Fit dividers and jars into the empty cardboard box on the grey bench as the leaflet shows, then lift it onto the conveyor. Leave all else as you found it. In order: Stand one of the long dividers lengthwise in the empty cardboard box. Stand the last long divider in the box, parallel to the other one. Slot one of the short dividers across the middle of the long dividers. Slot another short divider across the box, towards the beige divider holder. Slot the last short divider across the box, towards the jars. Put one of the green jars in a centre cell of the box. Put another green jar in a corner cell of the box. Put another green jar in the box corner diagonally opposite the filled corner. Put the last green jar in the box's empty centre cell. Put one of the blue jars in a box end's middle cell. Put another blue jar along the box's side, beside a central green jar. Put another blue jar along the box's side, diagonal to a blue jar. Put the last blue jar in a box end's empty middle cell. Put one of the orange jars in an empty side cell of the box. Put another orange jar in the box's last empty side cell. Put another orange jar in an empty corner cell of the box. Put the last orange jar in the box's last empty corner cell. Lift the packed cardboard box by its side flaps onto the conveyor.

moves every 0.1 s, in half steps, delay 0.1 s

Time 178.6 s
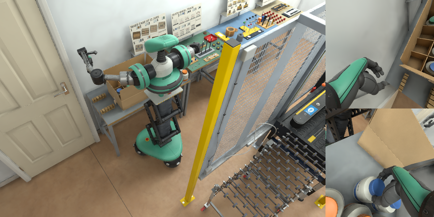C551 R515911738492599511419500442049t515516624i524580625m506579625r490540564l479539558e577820691 L338845655502597474509474404016t515469624i524438625m506437625r490460566l479461559e378797572

R500496500t502524495i499490499r500500497l501501497
R498482498t501524495i499488499m500487497r500500497l501500498
R498464498i499488498l500500498
R498446496r500500497l500500498
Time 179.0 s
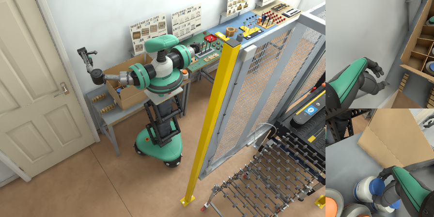C551 R515908738492599511419500442048t515517624i524579626m506579625r490540561l479540555e579819691 L338845656502597474509474404016t515469624i524438625m506437625r490460566l479461559e378797572

R496438492l500500498
R494444490t502524495r500501497l500501498
R494456492
R498476496l500501498
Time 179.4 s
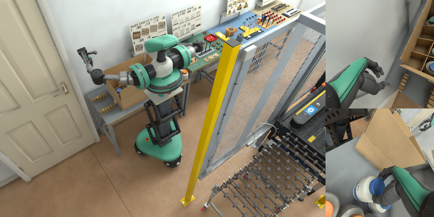C551 R514896736492599512419500442048t515516624i524579625m506579625r490541558l479541553e583814690 L338845655502597474509474404016t515469624i524438625m506437625r490460566l479461559e378797572

R500490498r499501498
hold
hold
R496474496r500502499l500501499
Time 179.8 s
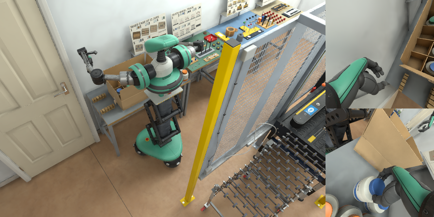C551 R514896736492599511419500442048t515516624i524579625m506579625r490541556l478541552e584813690 L338845655502597474509474404016t515469624i524438625m506437625r490460566l479461559e378797572

R490444494
R480408489e518462496
R468386485
R458374483
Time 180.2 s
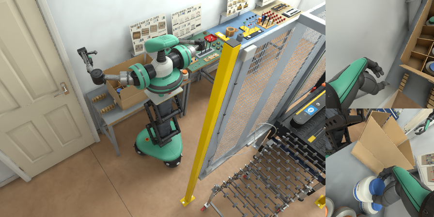C551 R510879734492599512419501441047t515516624i524579625m506579625r490543556l478542551e587807689 L338845655502597474509474404016t515469624i524438625m506437625r490460566l479461559e378798572

R452374481498500502500
R445376477
R441380472
R433386468
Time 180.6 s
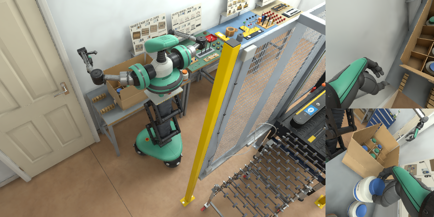C551 R499854729492599512419500441047t515516624i524579625m506579625r490543556l478542551e587803690 L338845655502597474509474404016t515469624i524438625m506437625r490460566l479461559e378798572

R423392464
R411406456e451488533
R401422449e439490536
R391446445e427494538
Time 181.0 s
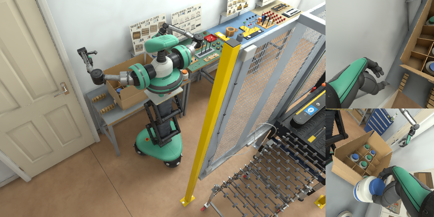C551 R482834720492599512419500442047t515516624i524579625m506579625r490543556l478542551e577801696 L338845655502597474509474404016t515469624i524438625m506437625r490460566l479461559e378797572

R385468441e421496536
R382488437e415498532
R382504437e407502528
R384522437e407508520
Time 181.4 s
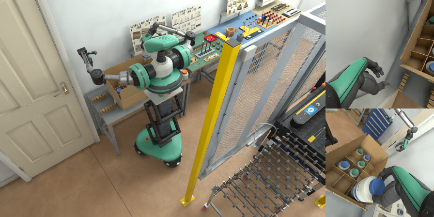C551 R457831708493599511419501441047t515516624i524579625m506579625r490543556l478542551e559801703 L338845655502597474509474404016t515469624i524438625m506437625r490460566l479461559e378798572

R386536439t503524495i498489499e406512514
R387546441e406518506
R393560443e406522500
R397570447e408526492
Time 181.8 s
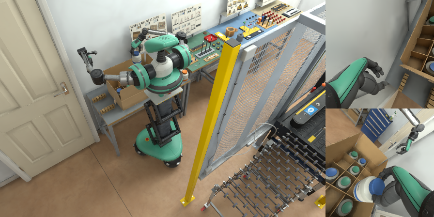C551 R434840695493599511419500442048t516516624i524579626m506579625r490543556l478542551e538804705 L338845655502597474509474404016t515469624i524438625m506437625r490460566l479461559e378798572

R403580451e410530486
R409588456502500502500e415536478
R415596460e419540472
R425602466e427542466
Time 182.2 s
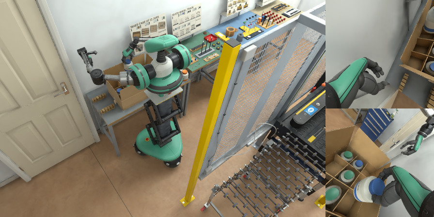C551 R414858685493599511419501442048t517516624i524579626m506579625r490543556l478542551e520810700 L338845655502597474509474404016t515469624i524438625m506437625r490460566l479461559e378798572

R437602472e437544464
R456584481
R474562491
R488534498
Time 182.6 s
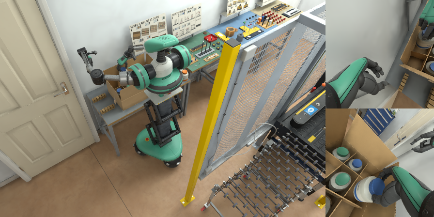C551 R404875681493599511419500442048t517516624i524579626m506579625r490543556l478542551e509818694 L338845655502597474509474404016t515469624i524438625m506437625r490460566l479461559e378798572

hold
R502500502t500524495
hold
hold
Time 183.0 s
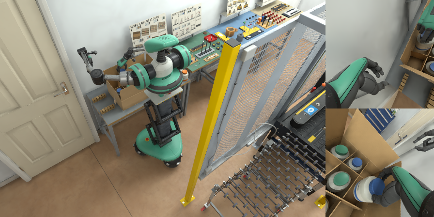C551 R404877681492599511419500442048t516516624i524579626m506579625r490543556l478542551e509819693 L338845655502597475509474404016t515469624i524438625m506437625r490460566l479461559e378798572

hold
R500520502500500498500
R500544504
R500568502
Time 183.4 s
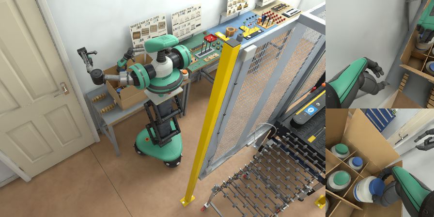C551 R404881681493599511419501442048t516516624i524579626m506579625r490543556l478542551e508821692 L338845655502597474509474404016t515469624i524438625m506437625r490460566l479461559e378798572

R500582500
R500592500e485536474
R502590500
R502574500
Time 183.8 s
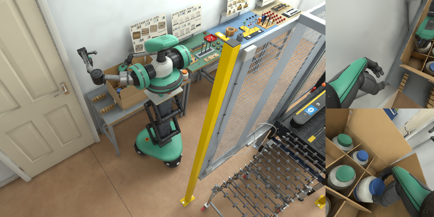C551 R403902681493599510419501442048t516516624i524579626m506579625r490543556l478542551e505829686 L338845655502597474509474404016t515469624i524438625m506437625r490460566l479461559e378798572

R502554498
R500534500
R500524500
R500512500
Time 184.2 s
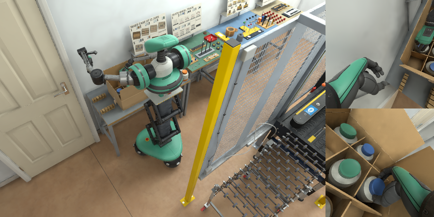C551 R403909681493599511419500442048t515516624i523579626m506579625r490543556l478542551e503833682 L338845655502597474509474404016t515469624i524438625m506437625r490460566l479461559e378798572

hold
hold
R502500500500500498500t501518497i499491499m500491498
Rt500506500i500497500m500497500
Rt500499500i500501500m500501500
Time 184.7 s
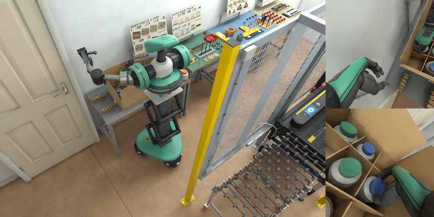C551 R403909681494599510419501442048t515516624i524579626m506579625r490543556l478542551e503833682 L338845655502597474509474404016t515469624i524438625m506437625r490460566l479461559e378798572

Rt500499500
Rt500499500i500502500m500502500
Rt500498500i500502500m500502500
Rt500494500i500505500m500505500r500499501l500499501
R500500500t500495500r500499502
Rt500497500i500501500m500502500r500498506l501498505
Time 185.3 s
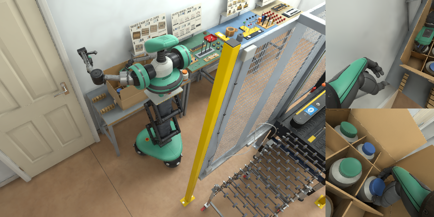C551 R404909681494599511419501442058t515511625i524584626m506584626r490542556l478541551e503833682 L338845655502597474509474404016t515469624i524438625m506437625r490460566l479461559e378798572

Rm500499500r500499504l501499504
R500496500r500497505l501499506
R500476500r500498503
R504450500r500499503l500499504
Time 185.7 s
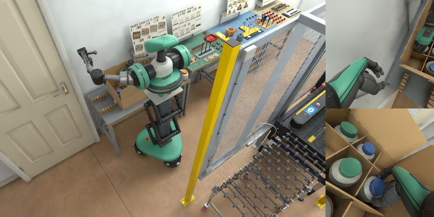C551 R403909681494599511419501442060t515509625i524584626m506584626r490540562l479540557e503832682 L338845655502597474509474404016t515469624i524438625m506437625r490460566l479461559e378798572

R516424502r500500502l500500502
R532406509l500500501e549454555
R550392519r500501501e562448560
R561388528t500497500i500503500m500503500r500501501e573446556
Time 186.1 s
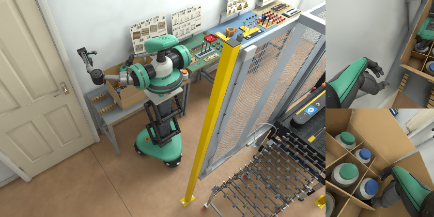C551 R408892683493599511419501442060t515509625i524584626m506584626r490539565l478539560e513824693 L338845655502597475509474404016t515469624i524438625m506437625r490460566l479461559e378797572

R569390540498508498500r500501501e581448550
R573396550496520498500e585448542
R581404558496532498500
R584412562496542496500
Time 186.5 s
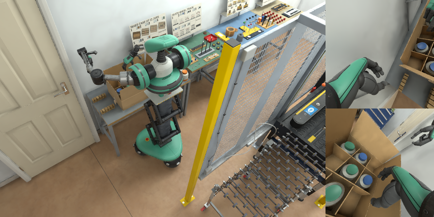C551 R422870692494599511414501450065t515507625i524587626m506587626r490540566l479539560e531813702 L338845655502597474509474404016t515469624i524438625m506437625r490460566l479461559e378798572

R592424564494550496500
R600434565494556496500
R608450567494562496500
R612466567494564496500e606468487
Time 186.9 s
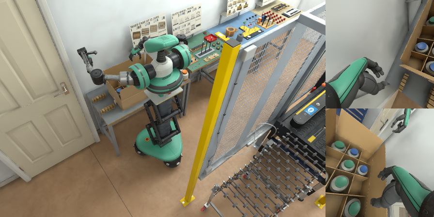C551 R442855705500600510401502484065t515506625i524587626m506587626r490540566l479539560e553806704 L338845655502597475509474404016t515469624i524438625m506437625r490460566l479461559e378798572

R616488567492568496500
R618506565492568496500
R620526563494568498500
R617542559494564498500
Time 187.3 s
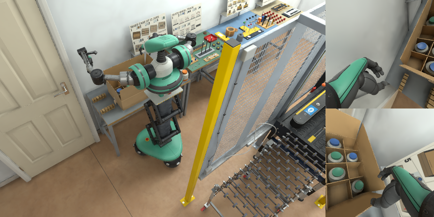C551 R466854718505600503405504531065t515506625i524587626m506587626r490540566l479539560e574803697 L338845655502597475509474404016t515469624i524438625m506437625r490460566l479461559e378798572

R611560553494558498500
R603574551496554500500
R591588552496548500500
R581596554496540500500
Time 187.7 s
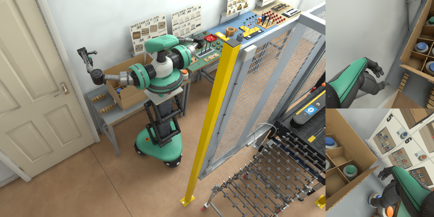C551 R491870731505600497429506570065t515506625i524587626m506587626r490540566l479539560e586804690 L338845655502597475509474404016t515469624i524438625m506437625r490460566l479461559e378798572

R564602562498530500500
R550604569500522500500e484518510
R530600577500512500500
R514586582
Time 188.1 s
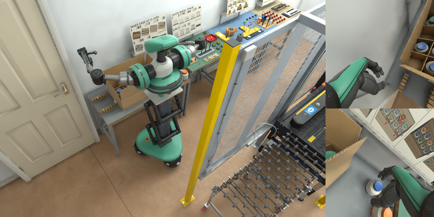C551 R501889743504600494441507581066t515506625i524587626m506587626r490540566l479539560e584808691 L338845655502597475509474404016t515469624i524438625m506437625r490460566l479461559e378798572

R502564572502500498500
R495540556
R491516530
R496504510
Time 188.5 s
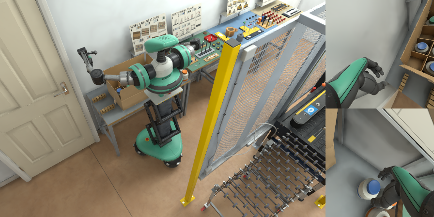C551 R502901756505600493442508581066t515506625i524587626m506587626r490540566l479539560e575813695 L338845656502597474509474404016t515469624i524438625m506437625r490460566l479461559e378798572

hold
R500498500
hold
hold
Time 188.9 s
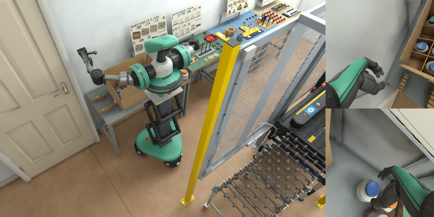C551 R501901757504600494442507581066t515506625i524587626m506587626r490540566l479539560e575813695 L338845655502597475509474404016t515469624i524438625m506437625r490460566l479461559e378798572

R500522500
R502544500t500502500i500498500m500497500
R502552498t500504500i500496500m500496500
R500540500t500504500m500496500
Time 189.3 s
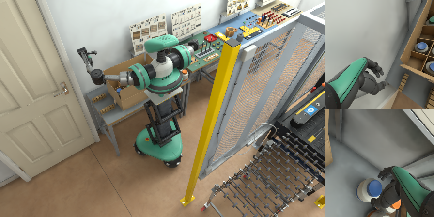C551 R501908757504600494442507581062t515508625i524585626m506585626r490540566l479539560e573816695 L338845655502597474509474404016t515469624i524438625m506437625r490460566l479461559e378798572

R500524500i500499500m500498500
Rt500510499i500496500m500495499r500500498l500500498
Rt500501500i500499500m500499500r500500501l501500500
Rt500508499i500495499m500495499r500500499l501500499
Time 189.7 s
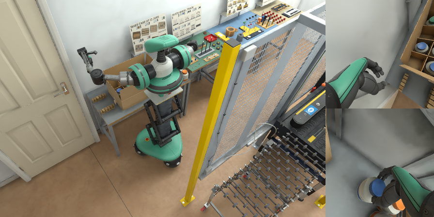C551 R501911757504600494442507581053t515513624i524582626m506581625r490540565l479539559e572818696 L338845655502597474509474404016t515469624i524438625m506437625r490460566l479461559e378798572

Rt501513498i499492499m500492498r500500497l500500497
R500496500t501521497i499489499m500489498r500500497l500500497
R502482498r500500497
R502464494t501522496i499487499m500487498r500500497l501501498
R506446484i499487498m500486497l501501498
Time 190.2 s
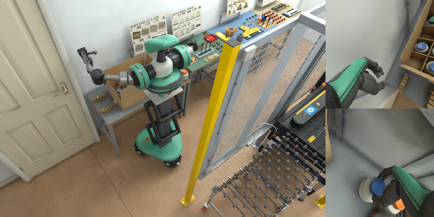C551 R502909756504600494442507581048t515516624i524580625m506580625r490540562l479539556e574816695 L338845656502597474509474404016t515469624i524438625m506437625r490460566l479461559e378798572

R509436474500500502500t502522495r500500497l501501498
R511444472r500501497l500500498
R509458476
R504478488t501524495m500488497l500500498
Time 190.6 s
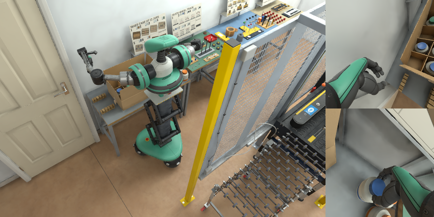C551 R504897751504600495442506581048t515515624i524578625m506578625r491541558l479540553e581811692 L338845655502597475509474404016t515469624i524438625m506437625r490460566l479461559e378798572

Rr499501498l500501498
R500498500
hold
R500494496r500502499l500501500
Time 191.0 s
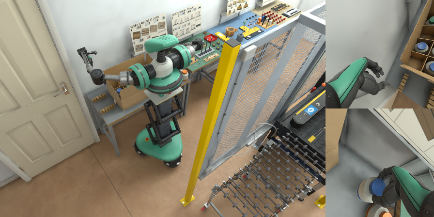C551 R504896751504600494442507581048t515515624i524578625m506578625r490542556l478541551e582810692 L338845656502597474509474404016t515469624i524438625m506437625r490460566l479461559e378798572

R504472486
R507444476
R507410464
R503386456
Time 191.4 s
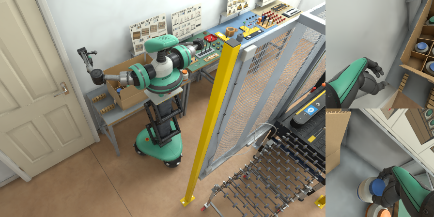C551 R505886747504600495442506581048t515515624i524578625m506578625r490543556l478542551e587806689 L338845656502597474509474404016t515469624i524438625m506437625r490460566l479461559e378798572

R493370454
R481366456
R467366457
R457370455
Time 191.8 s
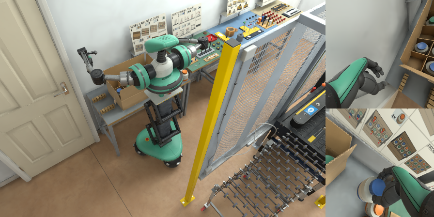C551 R502859737504600495442506581048t515515624i524578625m506578625r490543556l478542551e592800685 L338845655502597474509474404016t515469624i524438625m506437625r490460566l479461559e378798572

R443380447e477480523
R432392436
R418408426
R410430416
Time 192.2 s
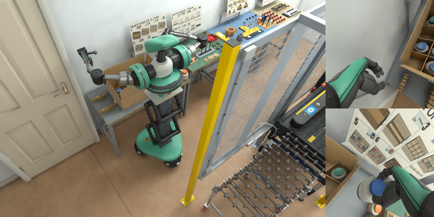C551 R491839727504600495442506581048t515515624i524578625m506578625r490543556l478542551e585797691 L338845655502597474509474404016t515469624i524438625m506437625r490460566l479461559e378798572

R404458408
R407490402
R420538408e413508536
R438578418e431522526
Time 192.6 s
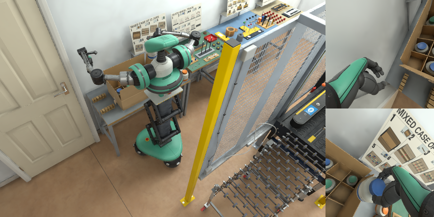C551 R472833707504600495442506581048t515515624i524578625m506578625r490543556l478542551e567798700 L338845655502597474509474404016t515469624i524438625m506437625r490460566l479461559e378797572

R460610437e454534515
R479630453
R491628470 L500492502500500500500
R499628478t503524496 L502500500
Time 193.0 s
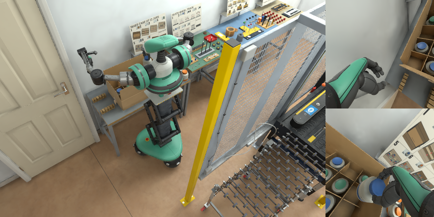C551 R464856695504600495442506581048t515515624i524578625m506578625r490543556l478542551e559807702 L338845655502597475509475404016t515469624i524438625m506437625r490460566l479461559e378798573

R502602486
R504572490500500500500
R504536496
R502512498
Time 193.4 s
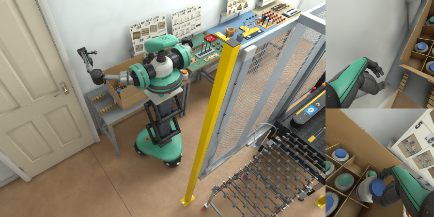C551 R464876693504600494442507581048t516515624i524578625m506578625r490543556l478542551e558814701 L338845656502597474509474404016t515469624i524438625m506437625r490460566l479461559e378798573

hold
hold
R500520502500500498500e494500502
R502544504502500496500
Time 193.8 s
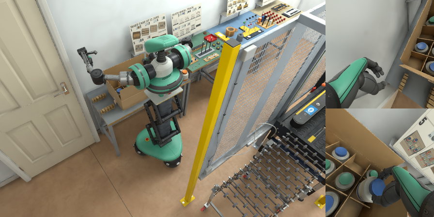C551 R464877693504600495442507581048t516515625i524578625m506578625r490543556l478542551e558814701 L338845655502597474509474404016t515469624i524438625m506437625r490460566l479461559e378798573

R502568504
R502582502t501524495
R502590500
R502590500e486532492
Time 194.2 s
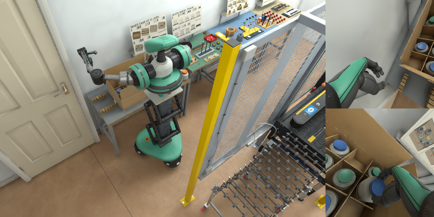C551 R464892693506600495442507581048t516515624i524578625m506578625r490543556l478542551e556821700 L338845655502597474509474404016t515469624i524438625m506437625r490460566l479461559e378798573

R502576498
R500558498
R500538498
R502524500
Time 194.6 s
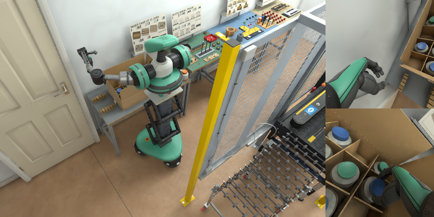C551 R464907693506600495442507581048t516515624i524578625m506578625r490543556l478542551e553826698 L338845655502597474509474404016t515469624i524438625m506437625r490460566l479461559e378798573

R502510500
R500502500
hold
hold
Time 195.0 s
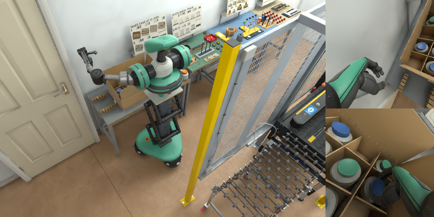C551 R464909693505600495442507581048t516515624i524578625m506578625r490543556l478542551e553827698 L338845655502597474509474404016t515469624i524438625m506437625r490460566l479461559e378798573

R500500500500498500500t500518497i499492499m500491498
Rt500506500i500497500m500497500
R502500500500500500500t500499500i500501500m500501500
Rt500499500i500501500m500501500
R500500500t500499500i500502500m500502500
Rt500498500i500502500m500502500
Rt500495500i500505500m500505500r500499501l500499501
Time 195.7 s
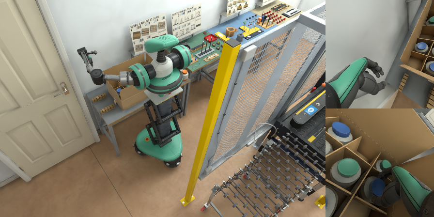C551 R464909693505600495442507581053t515512625i524581625m506581626r490543556l478542551e553827698 L338845655502597474509474404016t515469624i524438625m506437625r490460566l479461559e378798573

Rt500496500i500503500m500503500r500499502l500500503
Rt500498500r500498506l500499504
Rr500499504l501497504
R500496500r500499507l501498505
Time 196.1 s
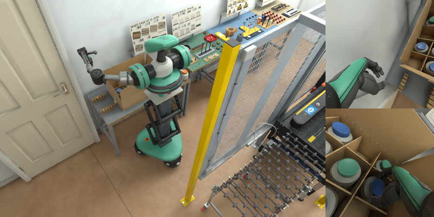C551 R464909693505600495442507581060t515509625i524584625m506584626r490541561l478540555e553827698 L338845655502597474509474404016t515469624i524438625m506437625r490460566l479461559e378798573

R500476500r500499505
R500450500
R500422502l500500502e512464512
R502402502r500500501e516454514
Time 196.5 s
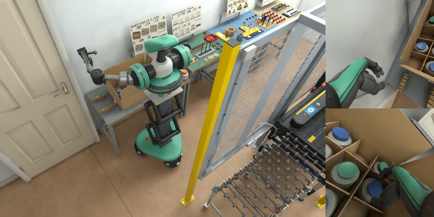C551 R464900693505600496442507581060t515509625i524584625m506584626r490540565l479539559e555823699 L338845655502597474509474404016t515469624i524438625m506437625r490460566l479461559e378798573

R508384510e526450511
R516376518t500497500i500503500m500503500e538444507
R533376531500492498500e558436499
R549384541502480498500t500498500
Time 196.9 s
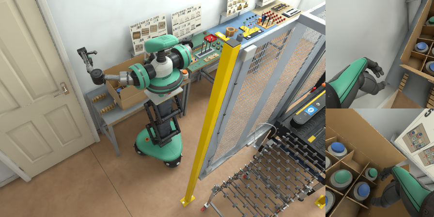C551 R468875697506600496440506580064t515507625i524586625m506586626r490540566l478539560e563811700 L338845655502597474509474404016t515469624i524438625m506437625r490460566l479461559e378797573

R567400554504468496500
R580418564506458496500
R592444572508448496500
R600468579510442496500
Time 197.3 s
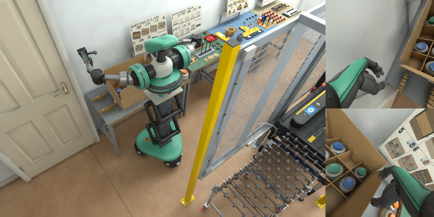C551 R484858710509600503420505560065t515507625i524587625m506587626r490540566l478539560e585801691 L338845655502597474509474404016t515469624i524438625m506437625r490460566l479461559e378798573

R598492579512440498500
R594508574512440500500
R590524572512440500500
R588536570512442500500
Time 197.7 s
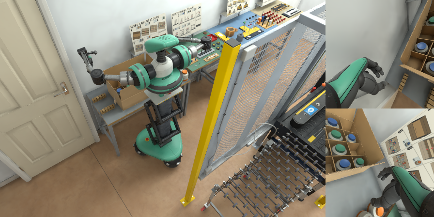C551 R506860728505599516401502516065t515507625i524587625m506587626r490540566l478539560e599797678 L338845655502597474509474404016t515469624i524438625m506437625r490460566l479461559e378798573

R586550568512442500500
R584562566512442502500
R582576564510446502500
R578588560508454504500
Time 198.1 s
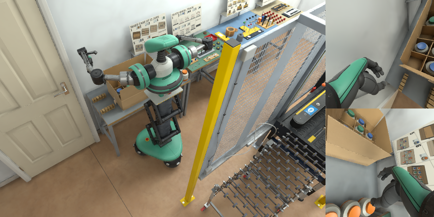C551 R521871740497597522402501481065t515507625i524587625m506587626r490540566l478539560e599798678 L338845655502597474509474404016t515469624i524438625m506437625r490460566l479461559e378798573

R571598554506464502500
R561604546506480500500
R547596535
R531576525e467524527
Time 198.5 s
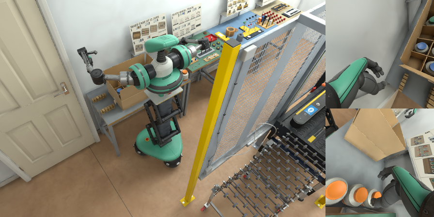C551 R533892750491597524406500465065t515507625i524587625m506587626r490540566l478539560e592805685 L338845656502597474509474404016t515469624i524438625m506437625r490460566l479461559e378798573

R516550514
R506522506
hold
hold
